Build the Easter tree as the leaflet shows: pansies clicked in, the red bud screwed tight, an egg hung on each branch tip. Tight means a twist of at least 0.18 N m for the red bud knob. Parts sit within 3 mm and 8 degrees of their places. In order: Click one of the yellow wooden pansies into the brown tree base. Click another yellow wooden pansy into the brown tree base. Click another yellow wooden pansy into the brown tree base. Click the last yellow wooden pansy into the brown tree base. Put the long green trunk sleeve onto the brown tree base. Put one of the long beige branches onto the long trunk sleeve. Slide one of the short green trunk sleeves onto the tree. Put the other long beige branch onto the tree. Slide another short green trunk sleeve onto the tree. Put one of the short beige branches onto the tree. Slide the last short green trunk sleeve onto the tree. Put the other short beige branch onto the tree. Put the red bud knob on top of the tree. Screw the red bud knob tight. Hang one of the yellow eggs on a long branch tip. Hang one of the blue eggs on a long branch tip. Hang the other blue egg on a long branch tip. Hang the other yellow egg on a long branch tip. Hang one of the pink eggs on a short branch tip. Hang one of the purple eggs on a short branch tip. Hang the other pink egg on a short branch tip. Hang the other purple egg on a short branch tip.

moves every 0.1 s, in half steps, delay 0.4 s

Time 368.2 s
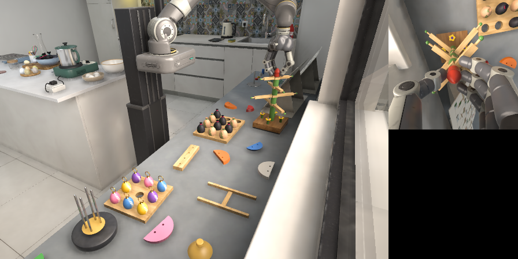C529 R599591555500600500444500583024t500477675i530519677m500524678r470519677e527479605

R500500500500600500500
R500502500501600502500
R499502498501600502500e512536533
R499502498500600500500e517564557
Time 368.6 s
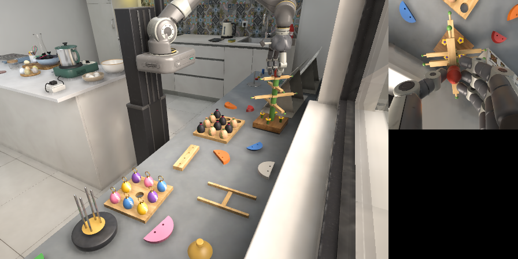C529 R599591555501600500516500599024t500477675i530519677m500524678r470519677e527482610

R500500500498594501500e514560549
R500500500500588500500e507532522
R499502498500574500500e502510506
R500500500500556500500e501504502
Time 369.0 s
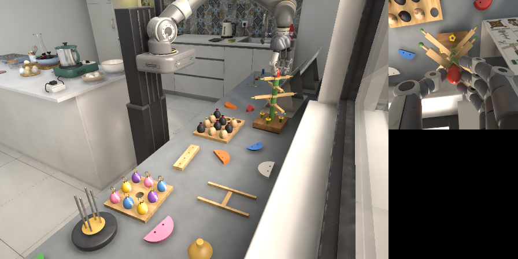C529 R599591555500600500580500560024t500477675i530519677m500524678r470519677e530490617

R500500500500536500500e503502500
hold
hold
hold
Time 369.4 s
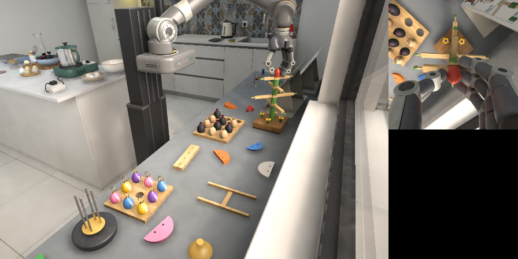C529 R599591555500600500600500508024t500476676i530519677m500524678r470519677e530494620

R500500500500500500500t500502499m500496499
Rt500499500m500501500
Rt500498500i500502500m500502500r500502500
Rt500497500i500504500m500503500r500504500
Rt500496500i500505500m500504500r500505500
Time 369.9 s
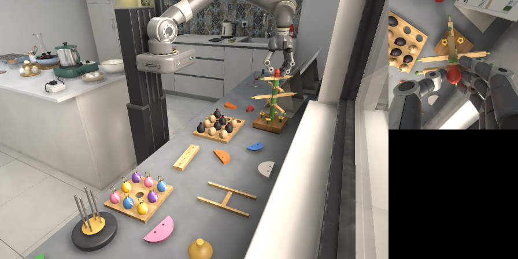C529 R599591555500600500600500501026t500475676i530519677m500524678r470519677e531494621

Rt500492500i500510501m500507500r500509501
Ri500509501m500505500r500509501
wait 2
Ri500502500r500502500
R498498501500492500500
